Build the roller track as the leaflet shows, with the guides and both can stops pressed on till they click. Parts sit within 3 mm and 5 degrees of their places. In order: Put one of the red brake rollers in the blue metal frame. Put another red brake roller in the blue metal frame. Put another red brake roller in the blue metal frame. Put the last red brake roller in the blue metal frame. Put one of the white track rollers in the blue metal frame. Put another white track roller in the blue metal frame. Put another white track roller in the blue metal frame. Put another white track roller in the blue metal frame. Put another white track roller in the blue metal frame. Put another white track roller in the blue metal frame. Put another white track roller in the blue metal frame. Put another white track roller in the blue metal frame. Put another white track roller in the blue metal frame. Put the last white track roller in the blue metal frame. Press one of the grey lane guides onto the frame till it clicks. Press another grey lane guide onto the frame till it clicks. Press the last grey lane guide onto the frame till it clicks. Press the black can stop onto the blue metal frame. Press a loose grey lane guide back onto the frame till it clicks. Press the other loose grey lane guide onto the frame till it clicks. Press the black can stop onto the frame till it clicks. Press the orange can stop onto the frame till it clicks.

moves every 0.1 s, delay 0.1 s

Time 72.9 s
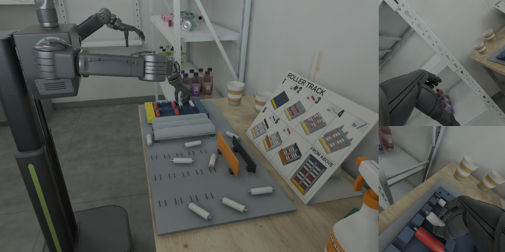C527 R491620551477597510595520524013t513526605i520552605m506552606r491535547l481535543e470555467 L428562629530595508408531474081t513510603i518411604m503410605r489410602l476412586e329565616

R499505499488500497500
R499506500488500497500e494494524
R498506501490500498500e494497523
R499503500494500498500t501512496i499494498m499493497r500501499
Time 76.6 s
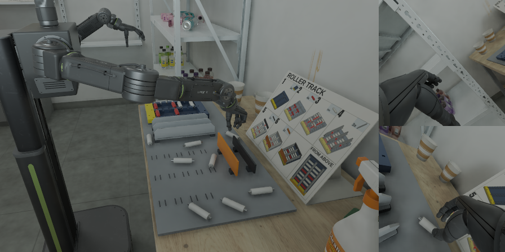C527 R545617477500600500578500563022t513522605i520556606m505556605r491534556l482532550e466555424 L428562629530595509408531474081t513510603i518411604m503410605r489410602l476412586e329565616

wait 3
R499499500
R499499501
hold
hold
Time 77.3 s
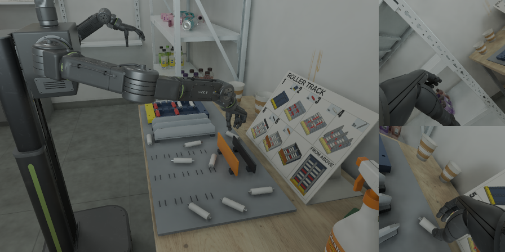C527 R545617478500600500578500563022t513522605i520556606m505556605r491534556l482532550e467555424 L428562629530595509408531474081t513510603i518411604m503410605r489410602l476412586e329565616

hold
R499506499t500498500i500502500m500502500
R499513499500499500500t500496500i500504500m500505500
R499519499m500504500
R500521499
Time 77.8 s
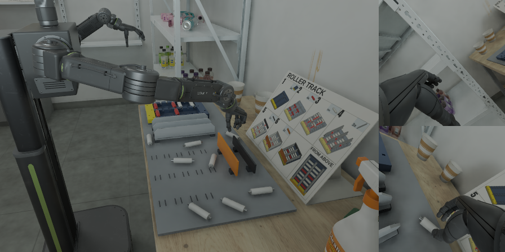C527 R545619478500600500578500563026t513520605i520558606m505559605r491534556l482532550e467556424 L428562629530595509408531474081t513510603i518411604m503410605r489410602l476412586e329565616

R500518498
R499513499
R499507499
hold
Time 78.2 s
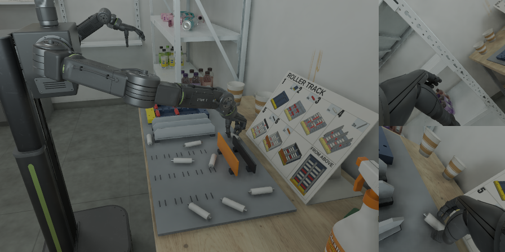C527 R545625478500600500577500563030t513518605i520560606m505561605r491534556l482532550e467560426 L428562629530595509408531474081t513510603i518411604m503410605r489410602l476412586e329565616

hold
hold
R499500499t500505500i500496500m500497500
Rt500507500i500493500m500495500
R499500499m500495500
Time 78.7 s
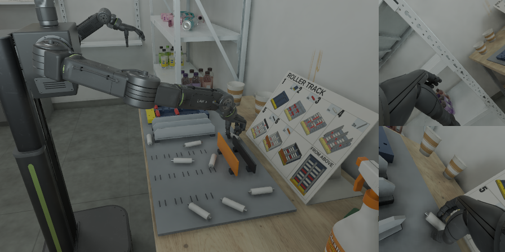C527 R545626478500600500577500563026t513520605i520558606m505559605r491534556l482532550e467560426 L428562629530595509408531474081t513510603i518411604m503410605r489410602l476412586e329565616

Rt500505500i499493500m500495500
Rt500505500i500493500m500495500
Rt500501500m500495500
Rt500500499i500499499m500495500
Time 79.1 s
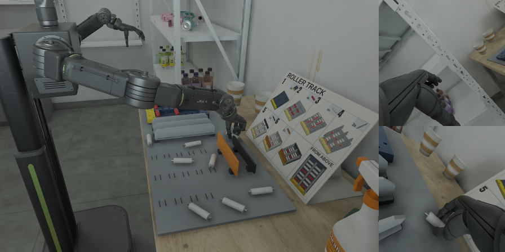C527 R545626478500600500577500563016t513525605i520552606m505553605r491534556l482532550e467560426 L428562629530595509408531474081t513510603i518411604m503410605r489410602l476412586e329565616

Rt500505499i499495499m500499500
R499500499t501512497i499494498m500499499r500500499l500500499
Rt501516496i498492498m499497498r500500497l501500498
R498495501t502516495i498491497m499495497
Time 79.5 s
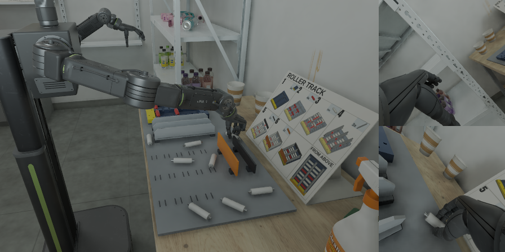C527 R545626478500600500577500563014t512524605i521550606m506552606r491534555l482532550e467560426 L428562629530595509408531474081t513510603i518411604m503410605r489410602l476412586e329565616

R497487503500501500500t502515496r500500498l501501498
R490479513502503500500r500500498l501500498e502483494
R479475529503506500500t502514496r500500498
R468474546505510500500r500500498l500500498
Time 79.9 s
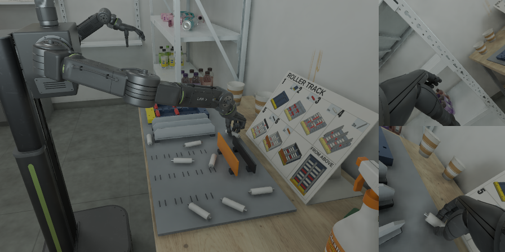C527 R544623479500600501578499562013t512526605i520551606m505552605r492534552l483533547e467558425 L428562629530595509408531474081t513510603i518411604m503410605r489410602l476412586e329565616

R459475559506513500500
R454476568507515500500r500500498l500500498
R452478573507515499500
R451479574507516499500
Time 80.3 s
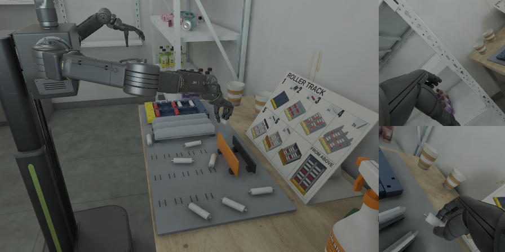C527 R533615496501600506585496552013t512526605i520551606m505552605r492534550l482533545e468551426 L428562629530595509408531474081t513510603i518411604m503410605r489410602l476412586e329566616

R450479575507516498500r500501498l500501499e509499538
R449480574508516498500e509501546
R449482574508515498500e508500556
R449485574507515498500
